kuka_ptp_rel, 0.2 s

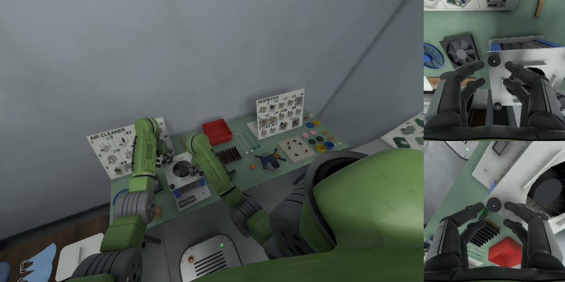R joints -15 -13 44 80 121 142 92, 462 -112 173, 5 -5 -100, 69 72 0, 35, tips 18 -26 147, 18 25 146, -18 25 146, -18 -25 146. L joints -13 21 34 49 129 137 -128, 575 76 194, -7 0 -100, 0 -100 0, 35, tips 18 26 146, 18 -25 146, -18 -25 147, -18 25 147. Torso joints 846. Base. Head -21 52. Camera 105 -27 886, 58 -22 -79, -35 -94 0

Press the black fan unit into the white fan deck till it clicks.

R: PTP_REL {A1 0.98, A2 -1.14, A3 2.20, A4 -0.01, A5 -1.49, A6 1.96, A7 -2.53}
R: GRIP(34.7)
L: PTP_REL {A1 1.47, A2 -1.76, A3 1.84, A4 0.64, A5 -1.03, A6 1.43, A7 -1.50}
L: GRIP(43.5)
L: SET_thumb({thumb_x 0.1, thumb_y 5.9, thumb_z -0.1})
L: SET_index({index_x 0.0, index_y -5.5, index_z 0.1})
L: SET_middle({middle_x 0.0, middle_y -6.4, middle_z 0.1})
L: SET_ring({ring_x 0.0, ring_y 6.2, ring_z 0.0})
